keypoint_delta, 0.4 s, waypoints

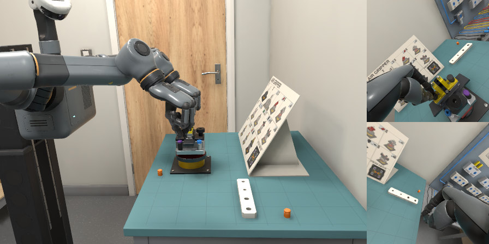R -17 245 738, 0 100 -1, 94 -1 -35, 0, tips 14 42 121, 24 51 125, 6 44 68, -13 41 61. L 9 288 1054, 4 100 -2, -96 4 27, 0, tips 15 -41 124, 24 -52 125, 6 -44 69, -13 -41 62. Base. Camera 467, -2 28 96, 100 6 0

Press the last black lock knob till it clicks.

R504502499500500500500500500t501501500i500498499m500500500r500500500 L505502500492500500501500498t503490496i500507497m500500500r500500499
